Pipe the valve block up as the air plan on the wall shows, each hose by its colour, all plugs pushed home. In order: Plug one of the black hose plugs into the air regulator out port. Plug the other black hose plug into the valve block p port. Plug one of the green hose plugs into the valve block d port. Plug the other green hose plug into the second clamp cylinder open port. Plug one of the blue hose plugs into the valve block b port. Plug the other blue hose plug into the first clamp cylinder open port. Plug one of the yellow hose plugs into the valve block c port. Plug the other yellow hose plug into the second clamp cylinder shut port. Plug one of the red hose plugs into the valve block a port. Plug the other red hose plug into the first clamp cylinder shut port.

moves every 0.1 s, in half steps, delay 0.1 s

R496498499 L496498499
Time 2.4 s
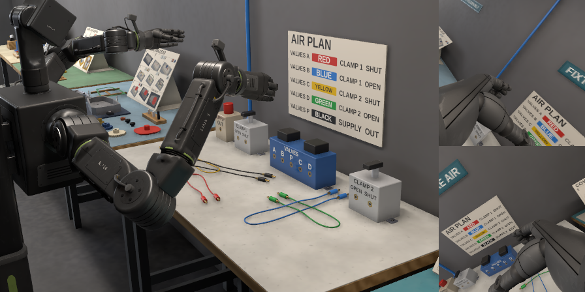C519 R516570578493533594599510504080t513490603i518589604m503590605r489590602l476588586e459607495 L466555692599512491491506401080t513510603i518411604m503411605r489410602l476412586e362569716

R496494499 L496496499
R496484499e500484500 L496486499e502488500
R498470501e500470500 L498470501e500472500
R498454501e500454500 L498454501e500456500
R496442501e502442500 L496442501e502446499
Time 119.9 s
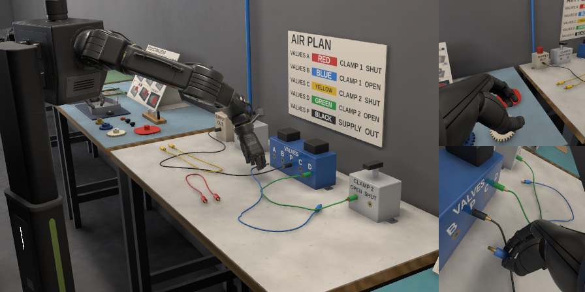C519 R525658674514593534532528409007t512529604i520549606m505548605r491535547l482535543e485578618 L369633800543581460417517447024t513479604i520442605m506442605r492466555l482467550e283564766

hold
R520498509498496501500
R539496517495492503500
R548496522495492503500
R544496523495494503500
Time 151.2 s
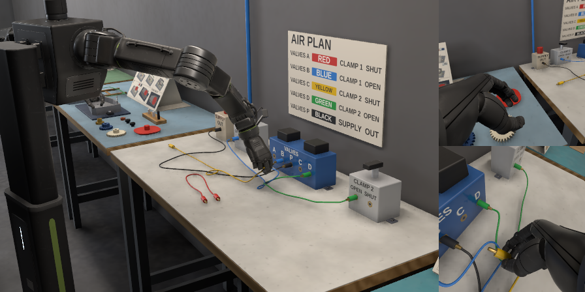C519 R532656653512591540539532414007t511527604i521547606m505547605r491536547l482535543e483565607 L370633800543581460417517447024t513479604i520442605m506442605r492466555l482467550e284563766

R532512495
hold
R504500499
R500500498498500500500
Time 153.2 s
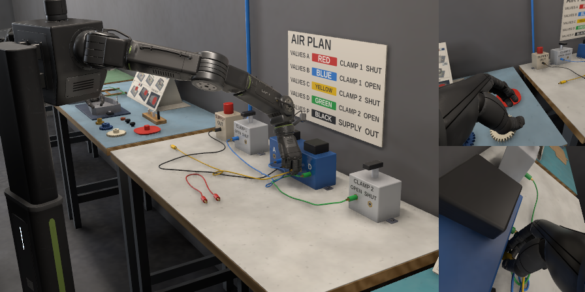C519 R552658659499597525526525407007t510527604i521547606m505547605r491536547l482535543e490573634 L369633799543581460417518447024t513479604i520442605m506442605r492466555l482467550e283564766

R507500506
hold
hold
hold
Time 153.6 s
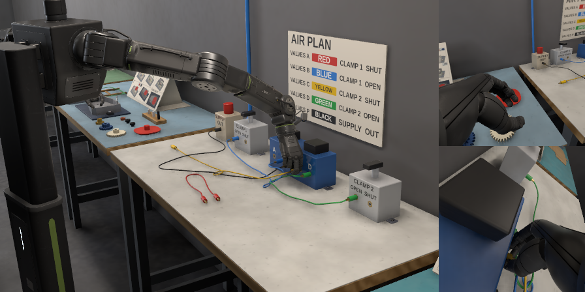C519 R552658659499597525526525407007t510528604i521547606m505548605r491536547l482535543e490573635 L369633799543581460417518447024t513479604i520442605m506442605r492466555l482467550e283564766

hold
R508498508t505518494i497489495m500491496r500501500
R511498513t505519494
R515498516
R517498516
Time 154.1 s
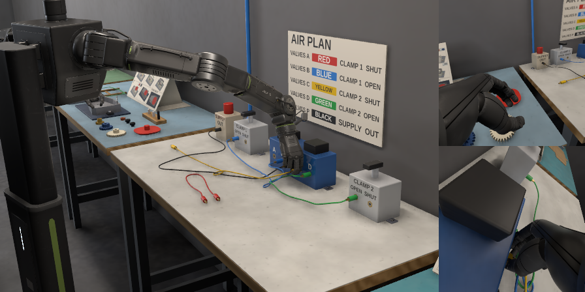C519 R552658659499597525526525407006t509529604i520548606m504549606r491536547l482535543e490574636 L369633799543581460417518447024t513479604i520442605m506442605r492466555l482467550e283564766

hold
R511500513
hold
hold
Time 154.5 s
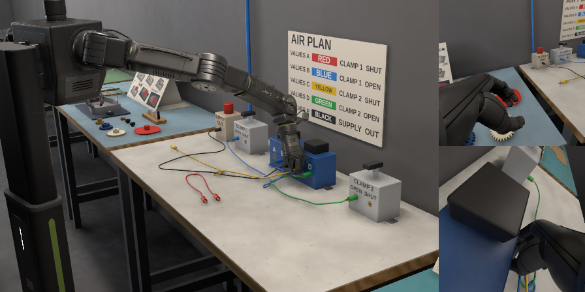C519 R553658660499597525526525407007t509530604i520549606m504549606r491536547l482535543e490574638 L369633799543581460417518447024t513479604i520442605m506442605r492466555l482467550e283564766

hold
R506500508
R503500503
R502500500
R499500498
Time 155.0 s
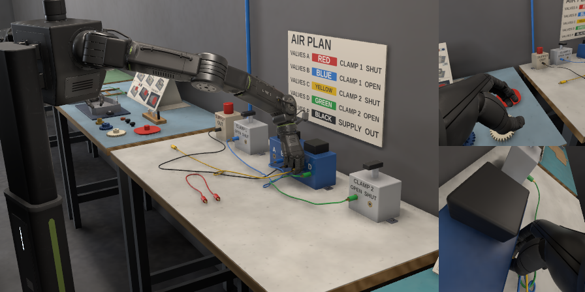C519 R553658660499597525526525407007t509529604i520548606m504549606r491536547l482535543e490574637 L369633799543581460417518447024t513479604i520442605m506442605r492466555l482467550e283564766

R497500497
R495500495
hold
hold
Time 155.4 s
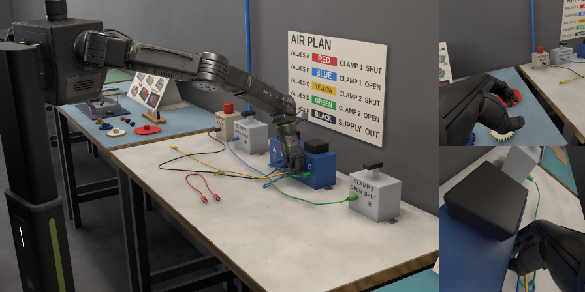C519 R553658660499597526527525407007t510529604i521548606m505548605r491536547l482535543e490573635 L370633800543581460417517446024t513479604i520442605m506442605r492466555l482467550e283564766

hold
Rt502513496i498491497m500494498
hold
Rt502515495i498490497m500494497
Rt501508498i499495499m500497499
Rt500501500i499500500m499500500
Rt500499500i499501500m500501500
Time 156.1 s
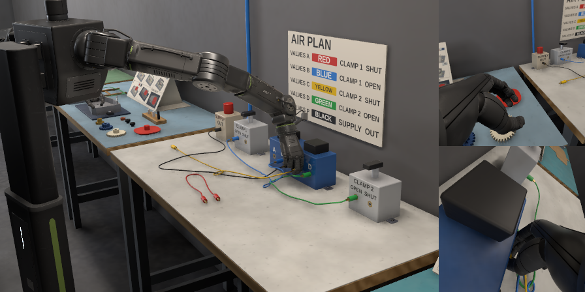C519 R553658659499597526527525407009t511527605i521549607m505549606r491536547l482535543e490573634 L370633800543581460417517447024t513479604i520442605m506442605r492466555l482467550e283564765

Rt500499500i500502500m500502500
Rt500499499i500502499m500503499
Rt500498500i500503500m500503500
Rt501496499i500506499m500505500r500498502l500499502
Rr500499503l501498503
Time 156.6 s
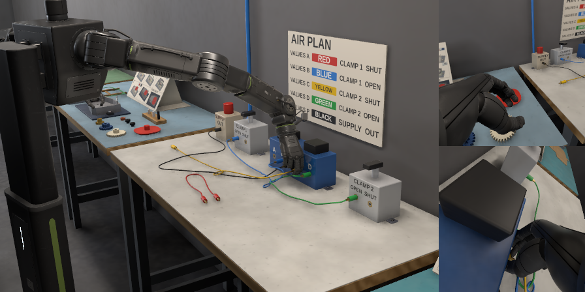C519 R552658659499597526527525407014t511525605i521552606m505552606r491536547l482535543e490573634 L370633800543581460417517447024t513479604i520442605m506442605r492466555l482467550e283564765

Rt501499500i499503500m500502500r500498506l501498505
Rt501501500i499500500l500500503
R494488492502498500500r500500503l500500503
R484466482505496497500r500500502e499464451
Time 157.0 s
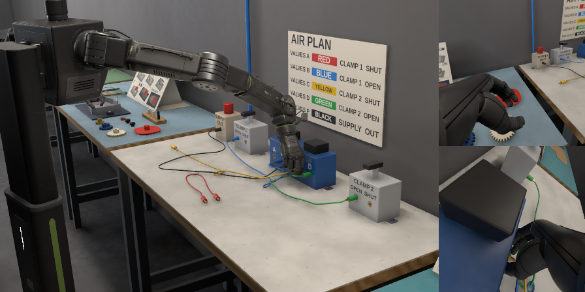C519 R552658659499597526527525407019t512523604i520555606m505555606r491534553l482533548e490573634 L370633800543581460417517447024t513479604i520442605m506442605r492466555l482467550e283564765

R468452472510492492500r500500502
R452452468518486486500l500500501
R438462477525482483500
R427472495531478481500
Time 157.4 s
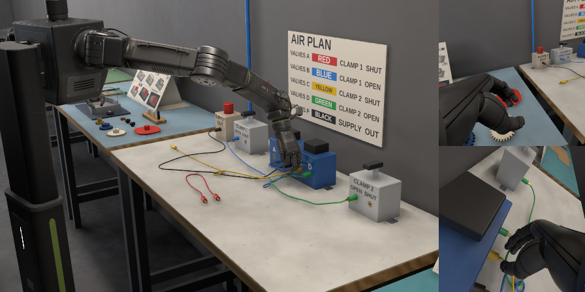C519 R548651655503595531533529410019t512523604i520555606m505555606r491534555l482533549e488565617 L370633800543581459417517447024t513479604i520442605m506442605r492466555l482467550e283564765

R422482517535476482500
R421490539537472482500
R421494555537470484500
R421496566534468487500
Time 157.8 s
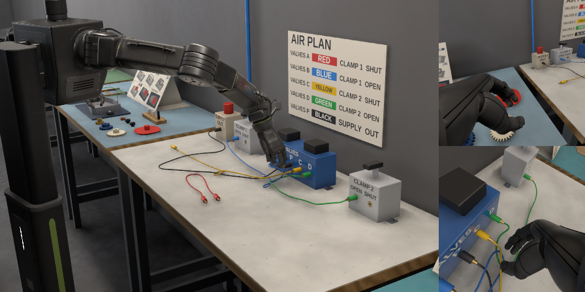C519 R535648659508587549549540423018t512523604i520555606m505555606r491534555l482533550e482563603 L369633800543581460417517447024t513479604i520442605m506442605r492466555l482467550e283564766

R421498574531464489500
R422500580529462492500
R420502588524458493500
R416500593517456496500e513508524
